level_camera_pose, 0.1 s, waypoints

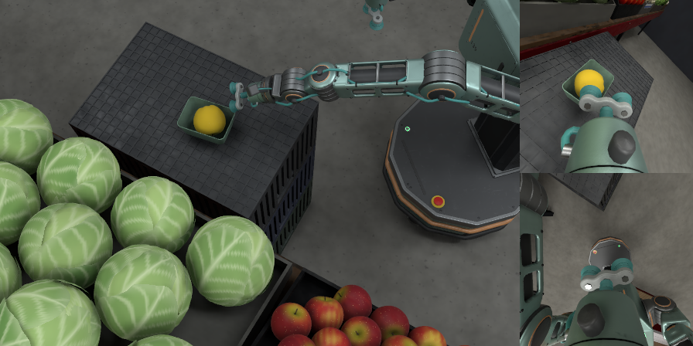R 207 1160 894, 0 100 0, -26 0 97, 40. L -137 1337 790, -84 51 15, 2 -25 97, 40. Camera 1490, -5 92 39, 100 5 0
R552790473500600500474500597040 L466834447416551515502475597040

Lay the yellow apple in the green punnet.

L467829448416552515502474597040
